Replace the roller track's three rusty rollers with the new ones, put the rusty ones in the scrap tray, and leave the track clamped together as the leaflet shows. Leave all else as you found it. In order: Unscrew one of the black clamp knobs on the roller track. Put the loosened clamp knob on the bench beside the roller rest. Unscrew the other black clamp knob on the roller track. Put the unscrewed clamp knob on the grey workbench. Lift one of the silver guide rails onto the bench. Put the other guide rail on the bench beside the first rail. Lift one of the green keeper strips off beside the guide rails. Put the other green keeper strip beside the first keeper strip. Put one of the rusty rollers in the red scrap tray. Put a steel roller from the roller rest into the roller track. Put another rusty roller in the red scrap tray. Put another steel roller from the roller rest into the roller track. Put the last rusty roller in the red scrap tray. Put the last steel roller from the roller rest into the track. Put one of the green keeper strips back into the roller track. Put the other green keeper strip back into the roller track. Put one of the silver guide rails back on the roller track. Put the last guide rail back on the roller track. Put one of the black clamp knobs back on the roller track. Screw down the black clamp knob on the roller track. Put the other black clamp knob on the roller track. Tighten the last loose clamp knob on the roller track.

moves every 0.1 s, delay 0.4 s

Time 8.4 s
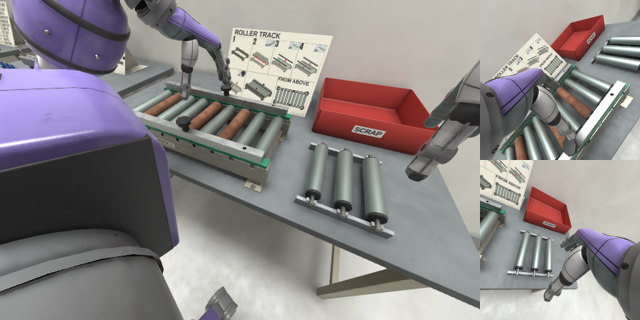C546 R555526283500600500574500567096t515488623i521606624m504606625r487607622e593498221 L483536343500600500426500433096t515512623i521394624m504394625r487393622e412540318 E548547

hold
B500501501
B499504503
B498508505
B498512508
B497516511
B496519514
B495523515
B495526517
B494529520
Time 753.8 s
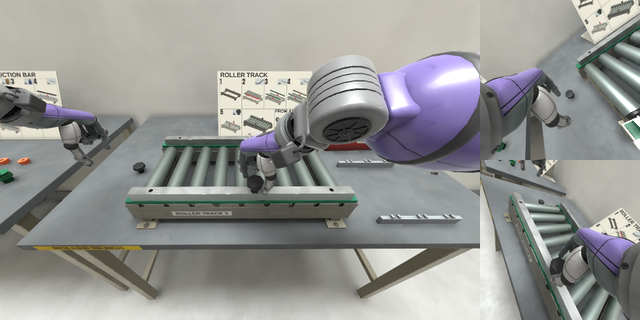C538 R509563312499600500438500578029t514517624i516577626m506544574r490540566e599524282 L411559331500600500501500400034t515487624i515420626m506457574r490460566e378531243 E500539

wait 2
R501501500t500505500i500494500
R501502501
Rt500505500i500494500
Rt500501500i500493500
Rt500507499i501491498
Rt501523494i503477493m500500498r500500498
Rt503538486i506464484m500500497r500500497
Rt504542483i507461482m500500497
Rt504542483i507460481m500500497r500500497
Rm500500497r500500497
Rm500500497
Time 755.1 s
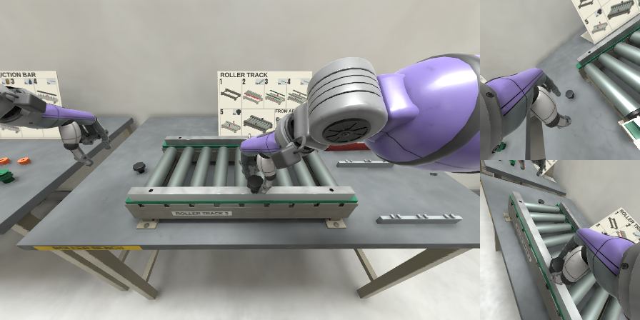C538 R509564313499600500438500578021t515521624i515570626m506544574r490540566e599524282 L411559331500600500501500400034t515487624i515420626m506457574r490460566e378531243 E500539

R500500500500502500500m500500497r500500497
R500500500500505500500
R500500500500506500500m500500497r500501497
R500500500500507500500
R500500500500507500500m500500497r500501498
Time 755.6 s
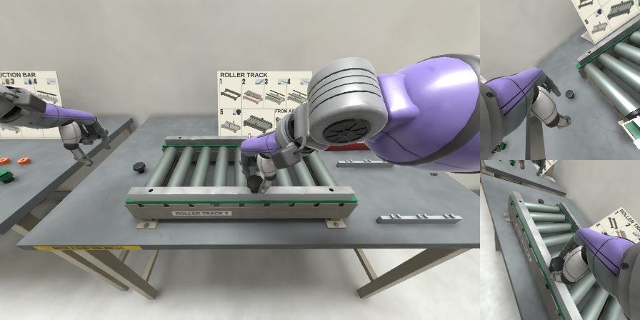C539 R506566310499600500439500579019t516522624i515569625m507544569r490540561e596527278 L408561330500600500500500400034t515487624i515420626m506457574r490460566e374534242 E500539

R500500500500507500500
R501500501500507500500
R501500501500507500500t509541483m500501499r500501499
R501500500500507500500
R501501500500507500500
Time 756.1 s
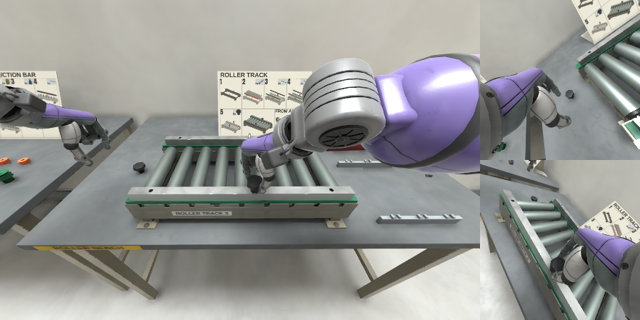C538 R509564312499600500447500585019t513523624i516569625m507544565r490541557e597523283 L411559331500600500501500400034t515487624i515420626m506457574r490460566e378531243 E500539

R501501501500507499500
R501500501500507499500t512541483r500501500
R501500501500507500500
R501501501500507500500t515541483i505460481
R501500500500506500500
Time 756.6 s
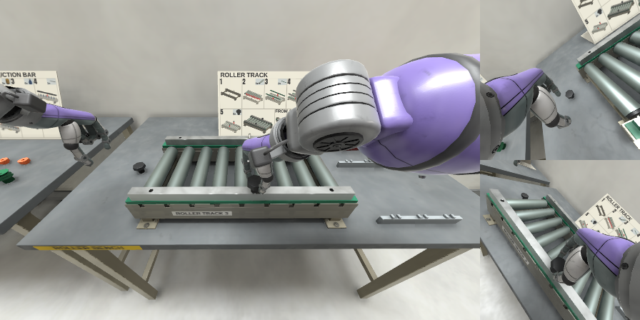C538 R509564312499600500458499591019t510523624i517569626m507545563r490542556e596523284 L411559331500600500501500400034t515487624i515420626m506457574r490460566e378531243 E500539

R501500500500504499500
R502501501500503499500t517541482
R502500501500503500500e499496500
R501500500500504500500
hold
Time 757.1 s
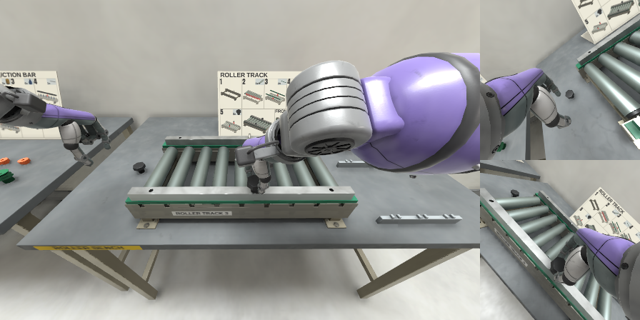C538 R509564312499600500468499595019t509523624i517569625m507545563r490543556e593522286 L411559331500600500501500400034t515487624i515420626m506457574r490460566e378531243 E500539

R501501500500503500500
R501501500500504500500
Rt516542482i506461482
R501500500500503500500
R501500500500504500500
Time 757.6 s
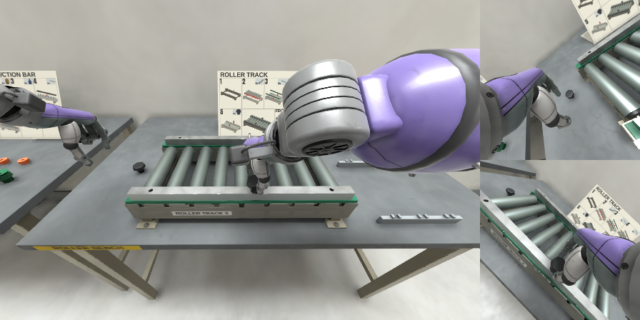C538 R509564312499600500471499596019t511523624i516569625m507545563r490543556e592521286 L411559331500600500501500400034t515487624i515420626m506457574r490460566e378531243 E500539

R500501500500504500500
R500501500500503500500
R500500500500503500500
R500500500500504500500
R500500500500504500500
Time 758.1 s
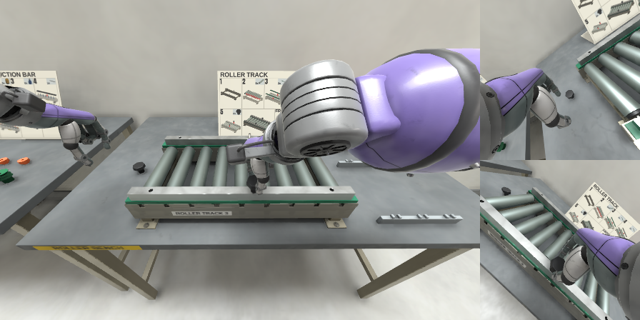C538 R509564312499600500476499597019t514523624i515569625m507545563r490543556e592521287 L411559331500600500501500400034t515487624i515420626m506457574r490460566e378531243 E500539

R500500499500503500500
R500500499500503500500
R500500500500504500500
R500500500500504500500
hold
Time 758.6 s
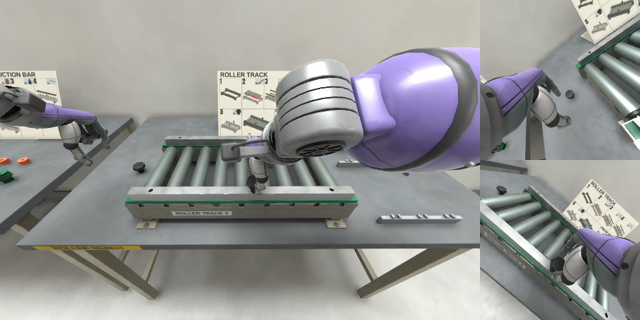C538 R509564312499600500480500598020t514523624i515569625m507545563r490543556e590520288 L411559331500600500501500400034t515487624i515420626m506457574r490460566e378531243 E500539

R500500500500503500500t515542481
R500500499500504500500
R500500499500504500500
R500500500500506500500
R500500500500507500500
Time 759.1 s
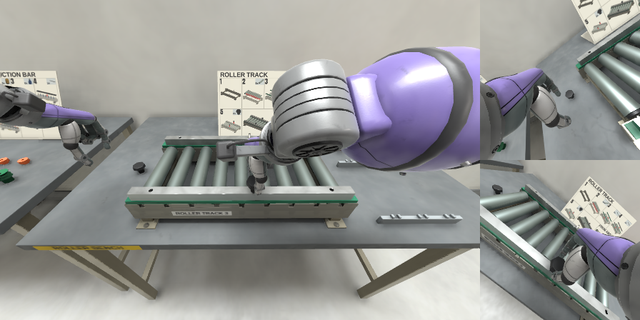C538 R509564312499600500483500599019t514523624i515569625m507545563r490543556e590520288 L411558331500600500501500400034t515487624i515420626m506457574r490460566e378531243 E500539

R500500499500508500500
R500500499500508500500
R500500499500508499500
R500500499500508499500
R500500500500508500500
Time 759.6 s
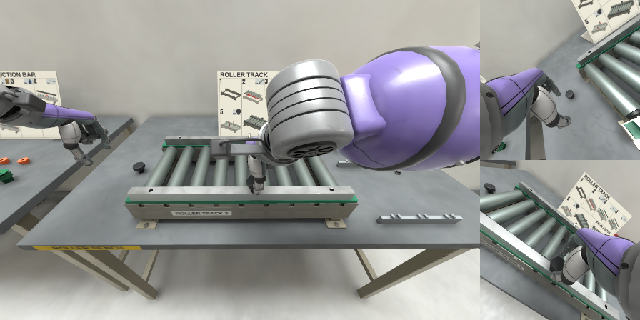C539 R506566310499600500491500600020t515523624i515569625m507545563r490543556e585522285 L408561330500600500500500400034t515487624i515420626m506457574r490460566e374534242 E500539

R500500500500508500500
R500500500500508500500
R500500500500508500500e492495503
R500500500500508500500 Le500499500
R499500500501508500500e492490502
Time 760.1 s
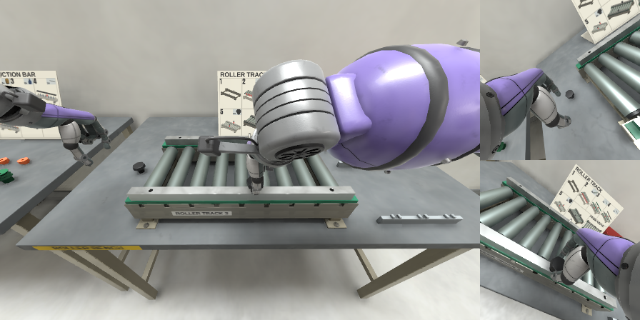C538 R509564312499600500503500600019t515523624i515569625m507545563r490543556e585519291 L411559331500600500501500400034t515487624i515420626m506457574r490460566e378531243 E500539

R499500499500509500500
R500500500500509500500e492488501
R500500500500508500500e492488500
R500500500500508500500e492489501
R500500500500500500500e500500500 L500500500e500500500
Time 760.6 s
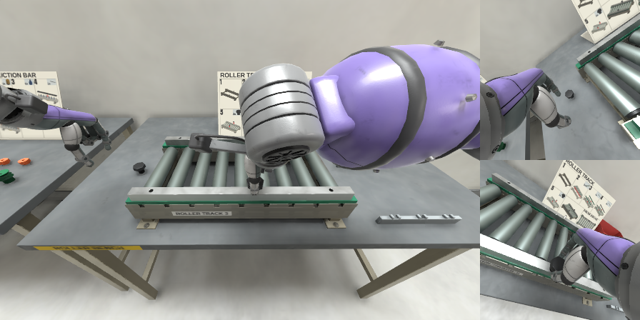C539 R506567310499600501516500599019t515523624i515570625m507545563r490543556e578520289 L408562330500600500500500400034t515487624i515420626m506457574r490460566e374534242 E500539

hold
hold
hold
hold
R500500500500504500500
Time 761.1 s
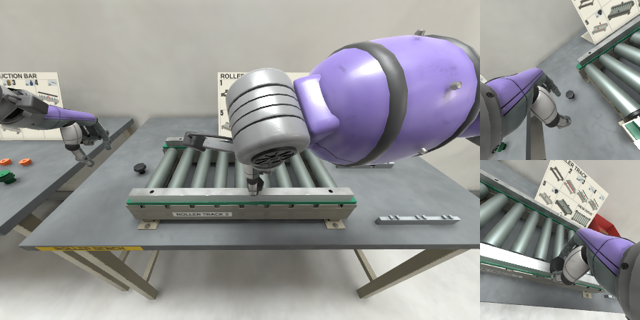C538 R505562312499600501523500597020t515523624i515569625m507545563r490543556e575511291 L407557332500600500500500400034t515487624i515420626m506457574r490460566e373529244 E500539

R500500500500507500500e493492501
R500500500500508500500
R500500500500508500500e492489500
R500500500500508500500
R500500500500509500500e491489500
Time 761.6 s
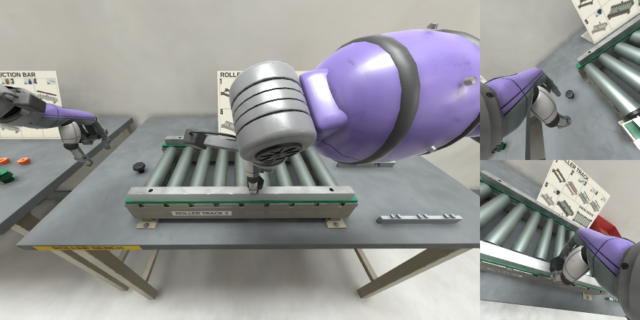C539 R506566310499600501523500597019t516523624i515570625m507545563r490543556e576516288 L408561330500600500500500400034t515487624i515420626m506457574r490460566e374534241 E500539

R500500500500509500500
R500500500500508500500e490490500
R500500500500508500500
R500500500500509500500
R500500500500507500500
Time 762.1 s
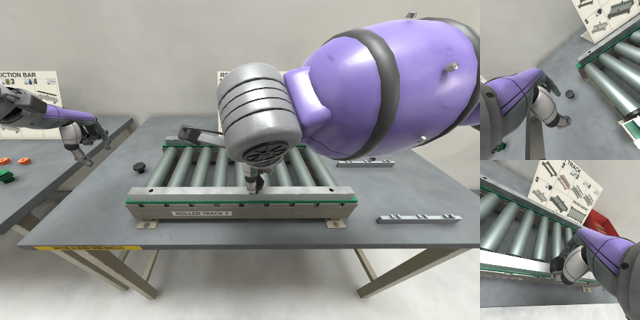C538 R509564312499600500534500594019t515523624i515570625m507545563r490543556e576508292 L411559331500600500501500400034t515487624i515420626m506457574r490460566e378531243 E500539

R500500500500505499500
R500500500500504500500e495495499
R500500500500504500500
R500500500500504500500t517542481i507461483
R500500500500505500500
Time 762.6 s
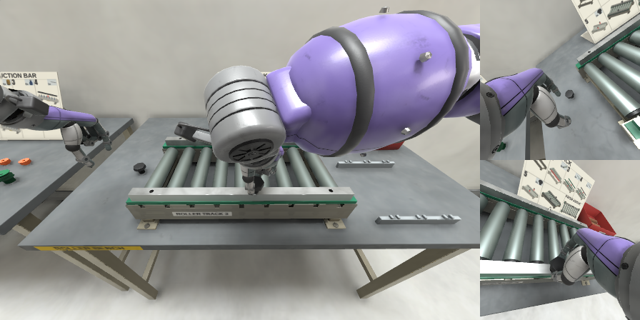C538 R505562312499600501545500589019t514523624i515570625m507545563r490543556e568503291 L407557332500600500500500400034t515487624i515420626m506457574r490460566e373528244 E500539

Re495495500
R500500500500504500500
R500500500500504500500
R500500500500505500500
R500500500500505500500e495495499
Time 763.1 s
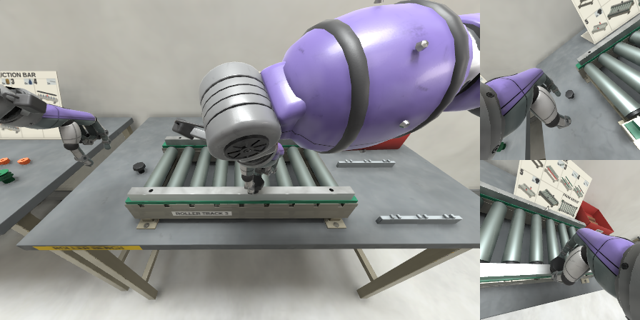C539 R506567310499600501549500587019t513523624i515570625m507545563r490543556e568507289 L408561330500600500500500400034t515487624i515420626m506457574r490460566e374534241 E500539

R500500500500504500500
R500500500500504500500
R500500500500505500500
hold
R500500500500504499500
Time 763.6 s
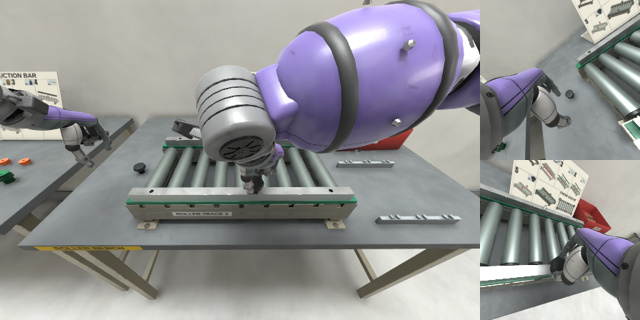C539 R509564312499600501552500585019t513523624i515570625m507545563r490543556e570502291 L411559332500600500501500400034t515487624i515420626m506457574r490460566e377531243 E500539

R500500500500505500500
R500500500500505500500
R500500500500504500500
R500500500500504500500
R500500500500505500500
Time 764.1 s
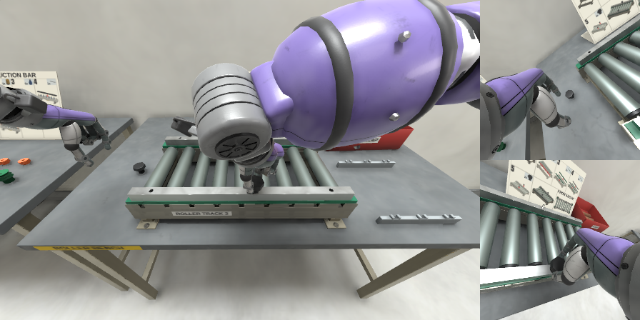C539 R506567310500600501556499583019t513523624i515570625m507545563r490543556e566505288 L408562330500600500500500400034t515487624i515420626m506457574r490460566e374534241 E500539

R500500500500505500500
R500500500500505500500
R500500500500505500500
R500500500499506500500e494495499
R500500500500508500500
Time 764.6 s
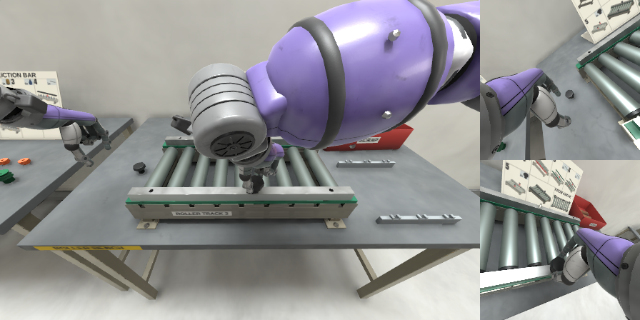C538 R505561312499600501559499581019t513523624i515570625m507545563r490543556e563499291 L407556332500600500500500400034t515487624i515420626m506457574r490460566e373528244 E500539

R500500500500509500500e491492498
R500500500500509500500
R500500500500509500500e492495499
R500500500500508500500
R500500500500506500500
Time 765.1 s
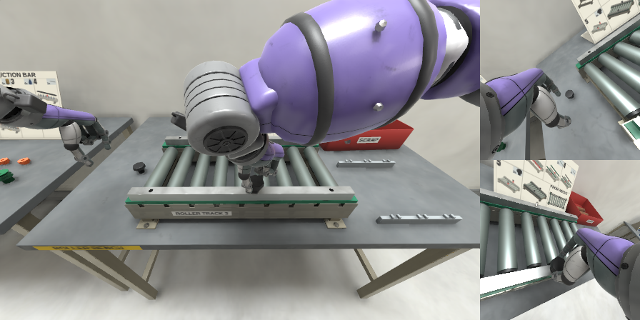C539 R506566310499600501565500576019t513523624i515570625m507545563r490543556e563503289 L408562330500600500500500400034t515487624i515420626m506457574r490460566e374534241 E500539

hold
hold
Rt511523494i502479494
Rt501500500i500499500
Rt500499500i500501500
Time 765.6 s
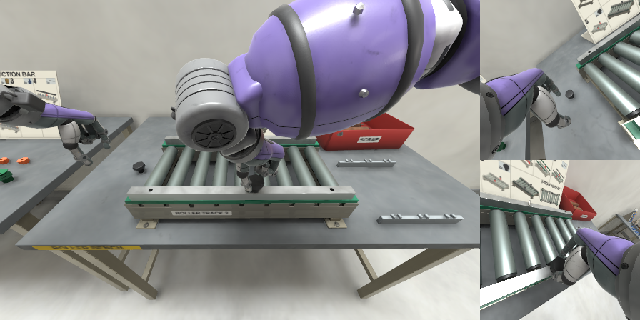C538 R509563312499600501572499570019t512523624i515570625m507545563r490543556e563497291 L411558331500600500501500400034t515487624i515420626m506457574r490460566e378531243 E500539

Rt501499500i500502500
Rt501499500i500502500
Rt501498500i500502500
Rt503491500i500508500m500499504r500498504
Rt503490500i499511500m500498507r500499505
Rt503493500i500508500m500498508r500499505
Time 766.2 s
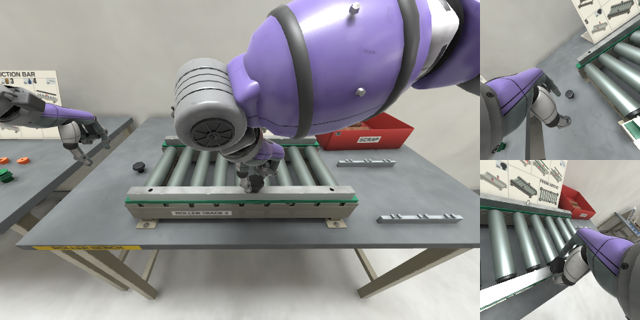C539 R506566310499600501574500568023t510521624i516573626m507545563r490543556e560500288 L408561330500600500500500400034t515487624i515420626m506457574r490460566e374534242 E500539

Rt502498500i500502499m500500506r500499505
Rm500501505r500499504
Ri500499500r500499504
hold
hold
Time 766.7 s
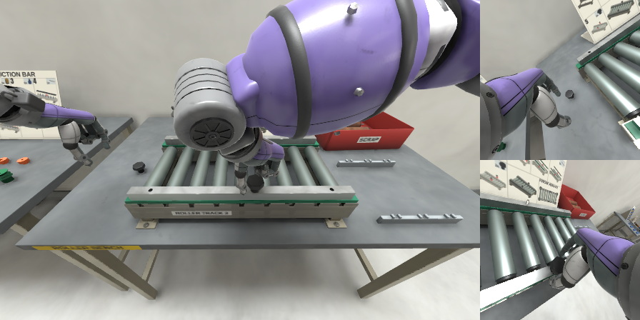C538 R509563312499600501573500568036t514511624i515583626m507543570r490542561e563498291 L411558331500600500501500400034t515487624i515420626m506457574r490460566e378531243 E500539

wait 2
R500498500 L500500501
R500495500 L500501502
R500491500 L500501503
R500488500499499499500 L500502504
R501485500 L500502506
R502482501499498500500 L500503507
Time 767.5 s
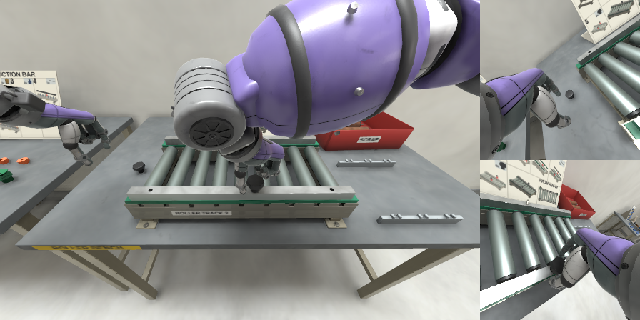C538 R509563312499600501573500568036t515512624i515582626m507544574r490541566e563497291 L411558331500600500501500400034t515487624i515420626m506457574r490460566e378531243 E500539

R506480501500497500500 L500503508
R511482502500496500500 L499504509
R515488503500494500500 L499504510
R518494504499493500500 L500504511
R519497504500493500500e523499491 L500503511
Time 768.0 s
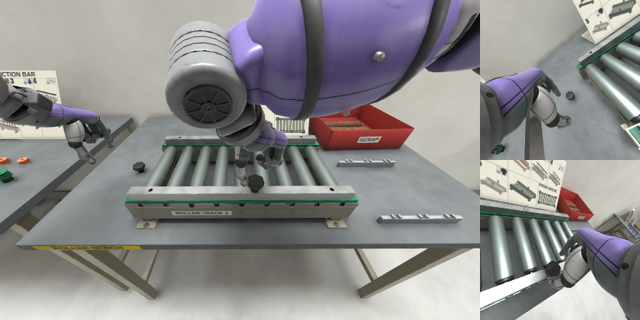C538 R509556313500600500572500569036t515512624i515582626m507544574r490541566e564494289 L411559334500600500501500400034t515487624i515420626m506457574r490460566e378532245 E500539

R519498503500493500500 L500503510
R520498503500493500500 L499503510
R520498503500493500500 L499504510
R520498504500493500500 L500504510
R519498504500493499500 L500504510
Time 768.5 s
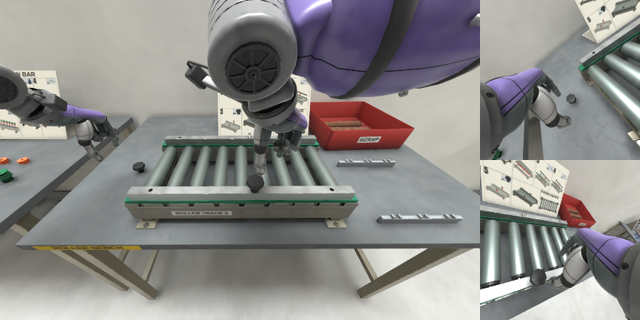C539 R515553311500600500565500576036t515512624i515582626m507544574r490541566e572496282 L408564338500600500500500400034t515487624i515420626m506457574r490460566e376535248 E500539

R519498504500493500500 L500503510
R519498504500494500500 L499503510
R520498503500494500500 L499504510
R519499503500493500500 L500504510
R519499504500493500500 L499504510
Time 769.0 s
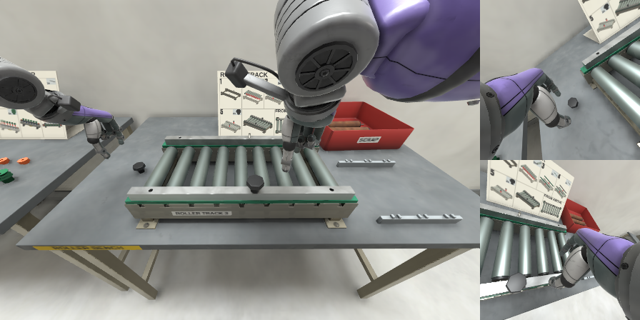C539 R526552313500600500554500584036t515512624i515582626m507544574r490541566e585499276 L408566344500600500500500400034t515487624i515420626m506457574r490460566e378536253 E500539

R520499504500493500500e521515488 L500504509
R520498504500493500500 L500505509
R520498503500493500500 L499506509
R520499503500494500500 L500508508
R521499502500494500500e517516484 L500508507
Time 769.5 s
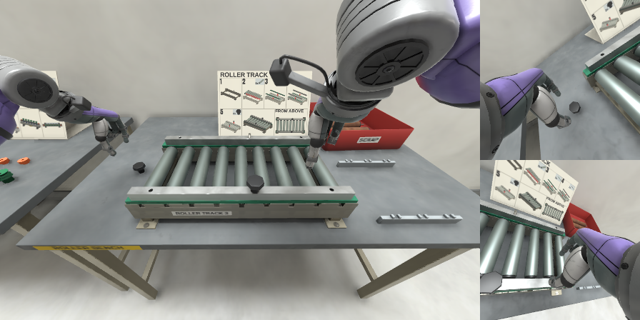C538 R539548318500600500541500591036t515512624i515582626m507544574r490541566e601501272 L410566351500600500501500400034t515487624i515420626m506457574r490460566e384535258 E500539

R522500502500494500500 L500509506
R523501501500494500500 L500509505
R523501500501495500500 L500509504
R523502500500495500500 L500510503
R524502500500495500500 L500511503e500500501
